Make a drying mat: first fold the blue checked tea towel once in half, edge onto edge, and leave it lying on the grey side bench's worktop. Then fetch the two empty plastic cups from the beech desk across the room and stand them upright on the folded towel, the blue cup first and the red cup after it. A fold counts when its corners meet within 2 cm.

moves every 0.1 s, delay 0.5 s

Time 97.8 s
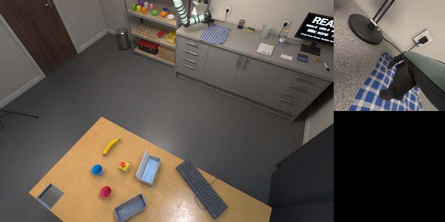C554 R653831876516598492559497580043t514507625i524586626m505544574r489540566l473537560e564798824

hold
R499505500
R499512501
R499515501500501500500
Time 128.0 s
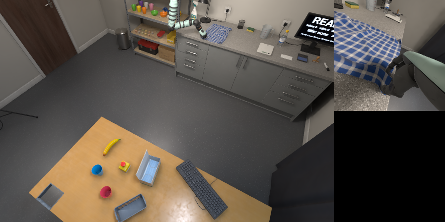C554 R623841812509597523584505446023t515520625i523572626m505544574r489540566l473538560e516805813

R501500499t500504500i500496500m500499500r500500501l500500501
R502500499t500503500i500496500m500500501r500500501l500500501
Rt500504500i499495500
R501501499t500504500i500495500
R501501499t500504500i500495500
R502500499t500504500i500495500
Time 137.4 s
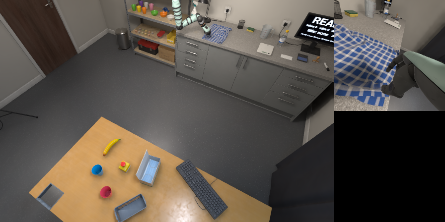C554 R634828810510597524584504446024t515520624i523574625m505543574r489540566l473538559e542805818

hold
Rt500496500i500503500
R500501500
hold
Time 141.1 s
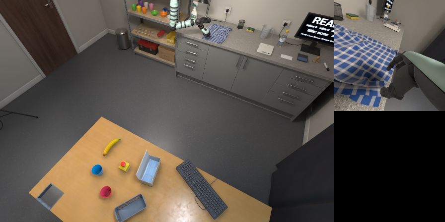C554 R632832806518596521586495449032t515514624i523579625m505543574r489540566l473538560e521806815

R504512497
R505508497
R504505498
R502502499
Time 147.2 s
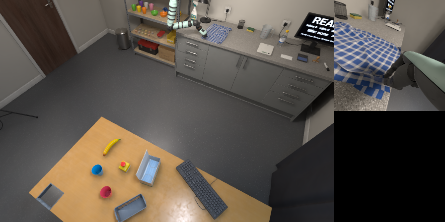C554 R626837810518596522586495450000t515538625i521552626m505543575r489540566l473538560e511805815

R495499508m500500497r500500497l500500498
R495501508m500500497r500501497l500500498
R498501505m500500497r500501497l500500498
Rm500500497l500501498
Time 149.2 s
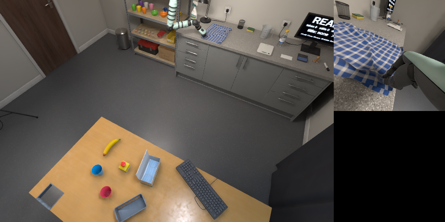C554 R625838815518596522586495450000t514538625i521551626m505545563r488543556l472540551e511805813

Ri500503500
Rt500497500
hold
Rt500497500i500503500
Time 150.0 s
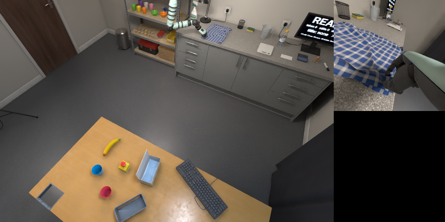C554 R625838815518596522586495450006t515531624i522562625m505543574r489540566l473537559e511805813

R499488499497500495500t500499500i500501500
R497486498496500493500t500496500i500504500
R497485498495500491500t500494500i500505500
R497491499496500494500
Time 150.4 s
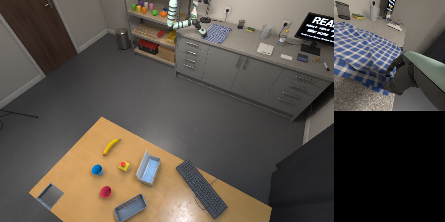C554 R625838815518596522586495450011t515528624i522565625m505543574r489540566l473537559e511805813

R499497500
hold
hold
R504493496499499500500t500499500i500501500
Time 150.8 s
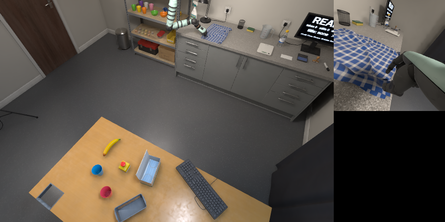C554 R625832814527595518586485450016t515525624i522569625m505543574r489540566l473537559e509804811

R509484490497498501500t500498500i500502500
R517477482495497502500t500495500i500505500
R525474477494496502500t500498500i500502500
R534480473494495502500t500496500i500504500
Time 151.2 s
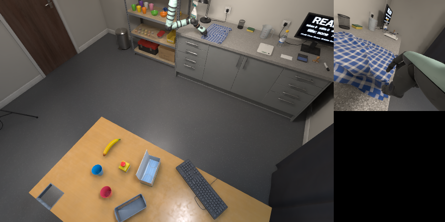C554 R624830814530594516585481451022t515520624i523572625m505543574r489540566l473537559e507804810

R539488471494496503500t500498500i500501500
R541492470494496502500t500495500i500505500
R543492471494496502500t500499500i500501500
R541493470494496502500t500496500i500504500
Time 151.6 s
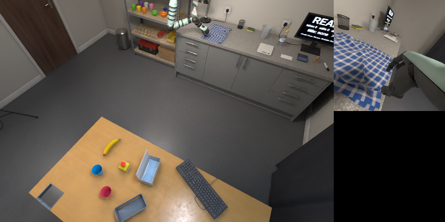C554 R630823808528595512587480455027t515517624i523576625m505543574r489540566l473537559e513805813

R542492472494496501500t500499500i500501500
R539494472495496502500t500495500i500504500
R536494475495497501500t500499500i500501500
R528495480496498501500t500496500i500504500
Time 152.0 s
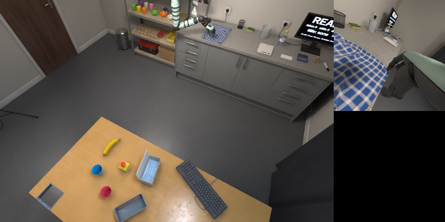C554 R647818795524597505591479463033t515514624i523579625m505543574r489540566l473537559e532806814

R518497488497498501500t501494500i501506500
R509498494t501491500i501510500
Rt500489500i501511500
Rt500490500i501509500
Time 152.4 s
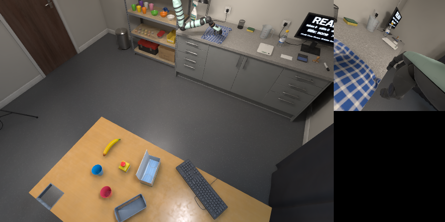C554 R665815783521598498593480470037t514510624i524582625m505543574r489540566l473537559e552802809

hold
R500500500
Rt500499500i500502500m500500503r500500501
Rt500497500i500504500m500504520r500499512l500499504
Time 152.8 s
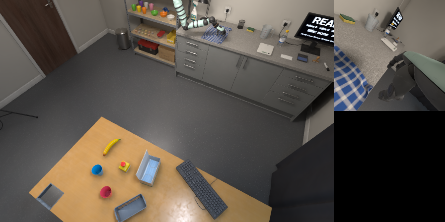C554 R672813778520598494594480473049t515503624i524590626m505543574r489540566l473537559e561799805

Rt500495499i501506499m500524541r500509537l501500524
Rt500494499i501506499m500547544r498536552l496522545
Rm500557528r495562541l490552542
Rm500538510r495556517l487563517
Rm500520501r498527501
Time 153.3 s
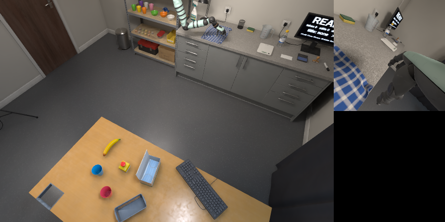C554 R672813778520598494594479473061t515495624i525598625m505543575r489540566l473537559e561799805

Rr499512498l497515495
Rm500503499l499505497
B499498500
Rr500501500 B497493500
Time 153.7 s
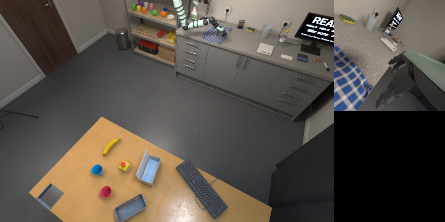C554 R672813778520598494594479473093t515488623i526606624m505587625r487573621l469559606e561799805

Rl500501500 B494487500
B491481500
B489475500
B487470500
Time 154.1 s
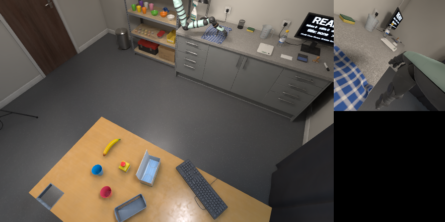C554 R672813778520598494594479473096t515488623i526606624m505606626r484606622l461600604e561799805

B485466500
B482461500
B480456500
B479452500
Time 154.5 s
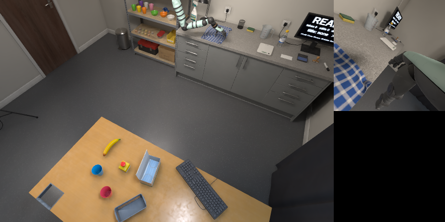C554 R667813775520598494594479473096t515488623i526606624m505606625r484607622l460603603e557799802

B477449500
B475446500
B474443500
B473440500
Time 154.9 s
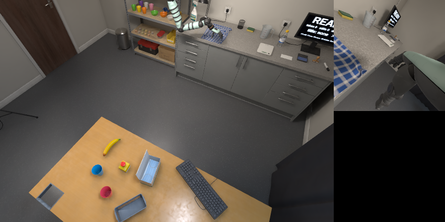C554 R655813765520598494594479473096t515488623i526606624m505606625r484607622l460602603e544799792

B472438500
B472436500
B471435500
B470434500
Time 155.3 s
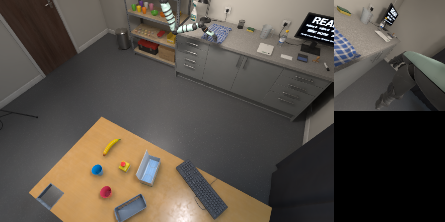C554 R634813750520598494594479473096t515488623i526606624m505606625r484607622l460602603e524799778

B470435500
B471435500
B472436500
B472437500
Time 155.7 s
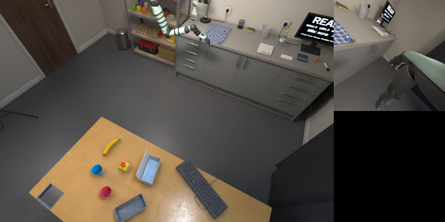C554 R610813732520598494594479473096t515488623i526606624m505606625r484607622l460602603e500799760

B472439500
B473441500
B475443500
B476446500
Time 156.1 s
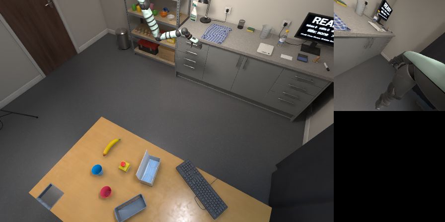C554 R584813713520598494594479473096t515488623i526606624m505606625r484607622l460602603e474799741

B478450500
B479454500
B481459500
B483463500
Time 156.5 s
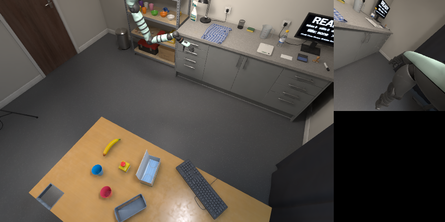C554 R560813695520598494594479473096t515488623i526606624m505606625r484607622l460602603e450799723

B486468500
B488473500
B490478500
B492483500
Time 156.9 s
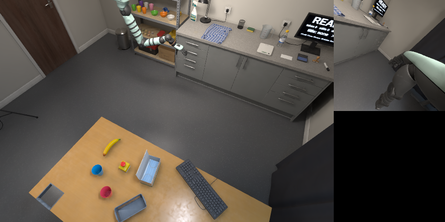C554 R540813681520598494594479473096t515488623i526606624m505606625r484607622l460602603e430799708

B495489500
B498494500
B500497500
B500495500
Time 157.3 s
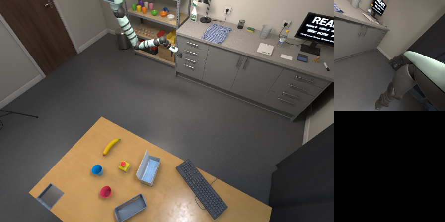C554 R527813671520598494594479473096t515488623i526606624m505606625r484607622l460602603e417799699

B500491500
B500485500
B500479500
B500474500
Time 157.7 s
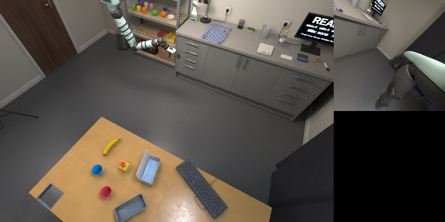C554 R523813668520598494594479473096t515488623i526606624m505606625r484607622l460602603e412799695

B500470500
B500466500
B500461500
B500457499
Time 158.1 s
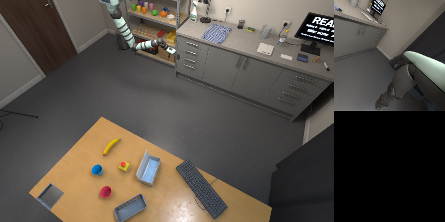C554 R521813664520598494594479473096t515488623i526606624m505606625r484607622l460602603e410799692

B500454499
B500450500
B500446500
B500442500
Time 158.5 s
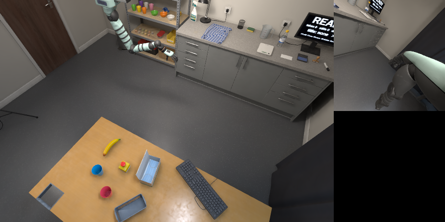C554 R515813653520598494594479473096t515488623i526606624m505606625r484607622l460602603e404799680

B500440500
B500437499
B499435499
B499433500
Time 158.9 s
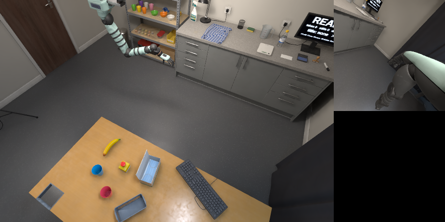C554 R505813635520598494594479473096t515488623i526606624m505606625r484607622l460602603e394799662

B500431500
B500429499
B500428499
B500427500
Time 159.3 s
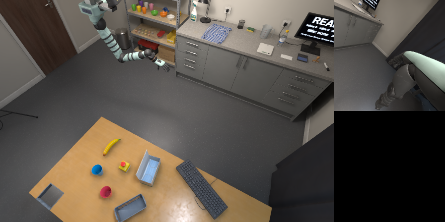C554 R491813612520598494594479473096t515488623i526606624m505606625r484607622l460602603e381799639

B500427500
B500427500
B500427499
B500427499
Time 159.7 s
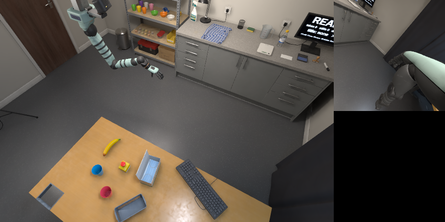C554 R476813585520598494594479473096t515488623i526606624m505606625r484607622l460602603e366799613

B500429500
B500430500
B500431499
B500433499
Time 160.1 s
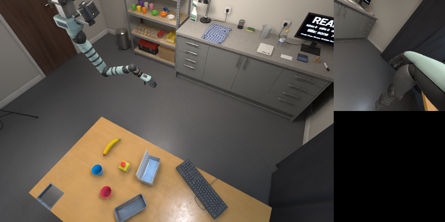C554 R460813556520598494594479473096t515488623i526606624m505606625r484607622l460602603e349799584

B500436500
B500438500
B500441500
B500444500
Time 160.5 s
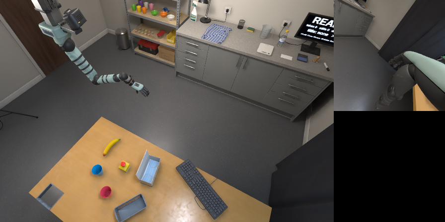C554 R444813529520598494594479473096t515488623i526606624m505606625r484607622l460602603e334799557

B500447499
B500451499
B500455500
B500459500
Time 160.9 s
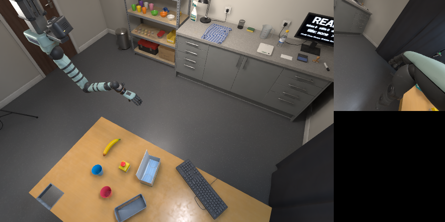C554 R430813503520598494594479473096t515488623i526606624m505606625r484607622l460602603e319799531

B500463500
B500468500
B500472500
B500477500
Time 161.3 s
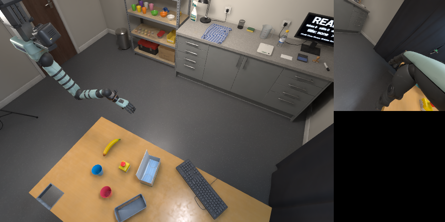C554 R418813482520598494594479472096t515488623i526606624m505606625r484607622l460602603e307799511

B500482500
B500487500
B500491500
hold
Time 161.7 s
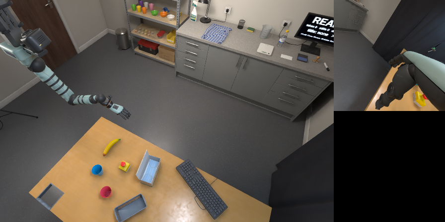C554 R410813468520598494594479472096t515488623i526606624m505606625r484607622l460602603e299799496

B500495500
B500489500
B500479500
B500470499
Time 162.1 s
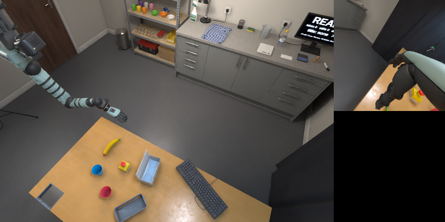C554 R405813460520598494594479472096t515488623i526606624m505606625r484607622l460602603e295799489

B499461500
B499454500
B499448500
B499442500
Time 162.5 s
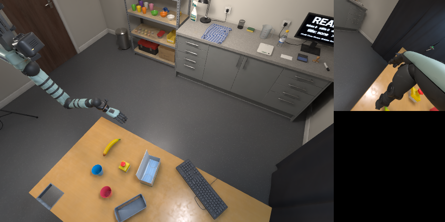C554 R404813458520598494594479472096t515488623i526606624m505606625r484607622l460602603e293799486

B499438500
B499435500
B499433500
B499432500
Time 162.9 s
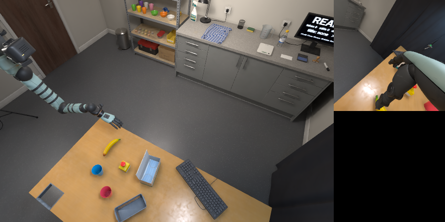C554 R395813444520598494594479472096t515488623i526606624m505606625r484607622l460602603e285799472

B499432500
B499434500
B499438500
B500442500
